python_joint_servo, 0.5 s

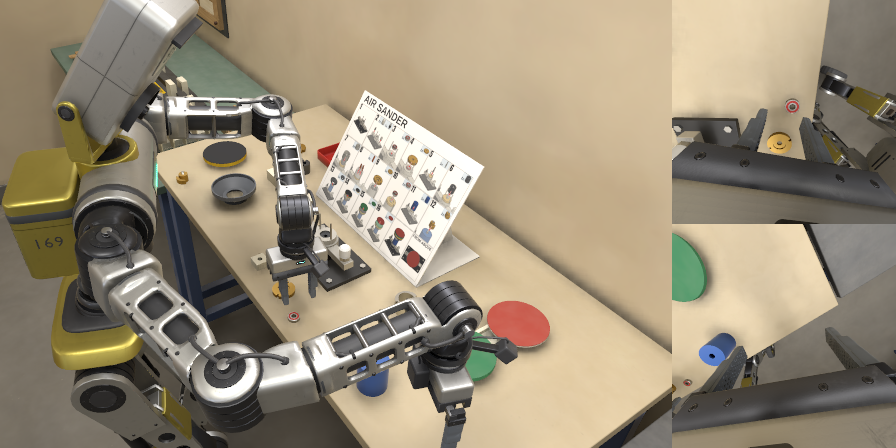R joints 85 63 -76 73 85 -98 9, 487 -452 161, 0 0 -100, 0 -100 0, 110. L joints 85 2 -98 96 84 -82 12, 346 -71 63, 0 0 -100, -99 -14 0, 46. Torso joints 436. Base. Camera 220 -947 934, 18 77 -62, 97 -22 0
right.servo_j([1.482, 1.098, -1.330, 1.273, 1.484, -1.715, 0.165])
right.gripper.move(0.110)
left.servo_j([1.487, 0.040, -1.712, 1.672, 1.468, -1.438, 0.216])
left.gripper.move(0.046)
torso.move(0.436)
base.move(0.000, 0.000, 0.000)

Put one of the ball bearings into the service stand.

left.servo_j([1.467, 0.007, -1.721, 1.676, 1.448, -1.435, 0.327])
